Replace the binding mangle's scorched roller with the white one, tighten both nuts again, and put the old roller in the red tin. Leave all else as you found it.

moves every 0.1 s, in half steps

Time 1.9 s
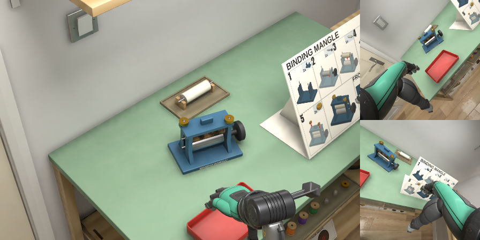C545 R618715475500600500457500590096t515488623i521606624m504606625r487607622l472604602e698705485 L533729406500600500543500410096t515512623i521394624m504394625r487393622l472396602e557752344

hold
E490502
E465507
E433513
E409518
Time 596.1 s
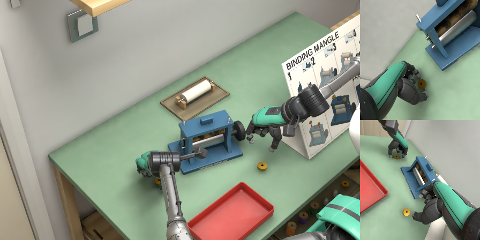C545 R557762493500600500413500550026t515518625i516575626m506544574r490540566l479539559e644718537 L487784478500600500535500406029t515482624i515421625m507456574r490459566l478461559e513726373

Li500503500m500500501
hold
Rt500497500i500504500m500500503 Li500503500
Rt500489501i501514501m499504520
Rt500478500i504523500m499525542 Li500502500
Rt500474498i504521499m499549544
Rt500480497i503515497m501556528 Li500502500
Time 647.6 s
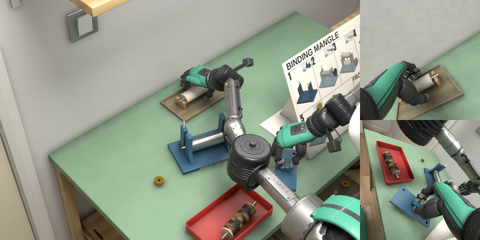C545 R573767481500600500401500511009t517532625i523556626m506555624r490543556l478542551e657725540 L517778567490596526565526429056t515488625i521417625m504418625r487417622l472415609e542732452

hold
hold
Lt500497500i500503500m500503500r500503500l500504500
Lt500495500i500505500m500505500r500505500l500506500
Li500505500m500505500r500505500l500506500
Lt500496500i500505500m500505500r500505500l500506500
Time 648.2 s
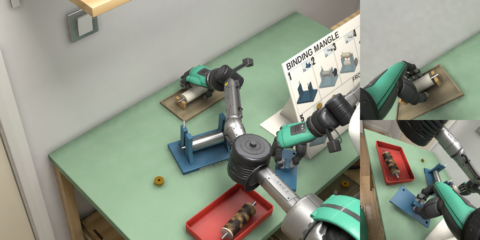C545 R573767481500600500401500511009t517532625i523556626m506555624r490543556l478542551e657725540 L517778568490596525565526429047t515484625i521422625m504423625r487422622l472422609e543732452

Lt500496500i500505500m500505500r500505500l500506500
Lt500496500i500505500m500505500r500505500l500506500
Lt500496500i500505500m500505500r500506500l500506500
Lt500496500i500505500m500505500r500506500l500505500
Lt500495500i500505500m500501500r500506500l500505500
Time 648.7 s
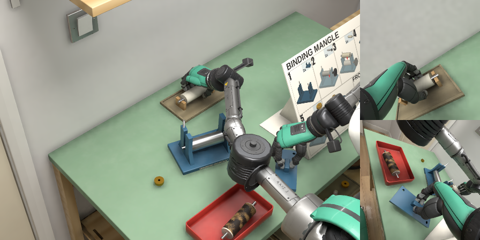C545 R573767481500600500401500511009t517532625i523556626m506555624r490543556l478542551e657725540 L517778568490596526565526429034t515479625i521430625m504430626r487430622l472431609e543732452

Lt500495500i500499500r500500499l500505500
Lt500493498i500503499m500503499r501502499l500502500
Lt501480494i499510497m500506498r501504499
Lt503468489i499517495m500510497l501502500
Lt503466488i499518495r500505499
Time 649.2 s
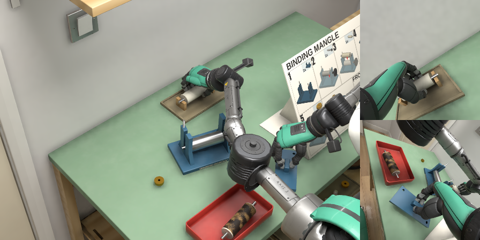C545 R573767481500600500401500511009t517532625i523556626m506555624r490543556l478542551e657725540 L517778568490596525565526429030t515476624i521431625m504431625r488430622l472433609e543732452

Li500519495m500510497r500506499
hold
L502498499l500502500
Lt503466487
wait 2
Lt501482496i499509498m500505499r500503499
Lt500501500i500501500m500501500r500501500l500501500
Li500499500m500499500r500499500l500499500
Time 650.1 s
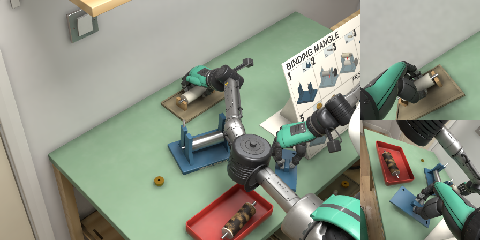C545 R573767481500600500401500511009t517532625i523556626m506555624r490543556l478542551e657725540 L517778567490596525565526429031t516477625i521431625m504431626r487431622l472434609e542732452

Lt500501500i500498500m500498500r500498500l500498500
Lt500501500i500498500m500497500r500497500l500497500
Lt500502500i500497500m500497500r500497500l500496500
Lt500505500i500495500m500496500r500495500l500490500
Lt500503500i500497500
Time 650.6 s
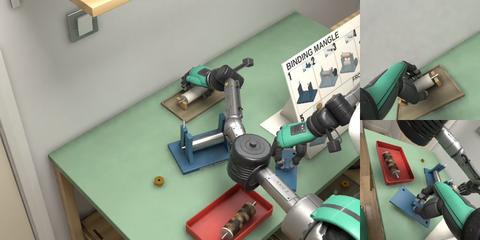C545 R573767481500600500401500511009t517532625i523556626m506555624r490543556l478542551e657725540 L517778567490596525565526429041t516482625i521425626m504426626r487426622l472425610e542732452

hold
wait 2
L500500500
L500502500
L498504501
L497504499
